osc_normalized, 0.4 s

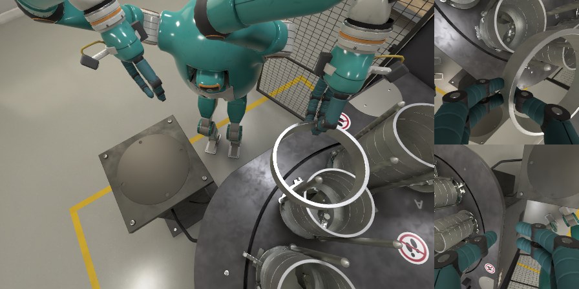R 422 -26 487, 21 31 -93, -53 -76 -37, 24, tips 0 -21 145, 12 20 147, -12 20 147. L 445 324 495, 38 0 -93, 93 3 38, 2, tips 0 8 145, 12 -10 146, -12 -10 146. Camera 668 199 853, -37 -15 -92, -23 97 -6

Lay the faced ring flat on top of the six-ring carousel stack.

[0.000, 0.000, 0.000, 0.000, 0.000, 0.000, 0.62, 0.000, 0.000, 0.000, 0.000, 0.000, 0.000, 0.000, 0.000, 0.000, 0.082, 0.177, -0.008, 0.011, 0.007, 0.461, 1.00, 0.000, 0.000, 0.000, 0.000, 0.000, 0.000, 0.000, 0.000, 0.000]
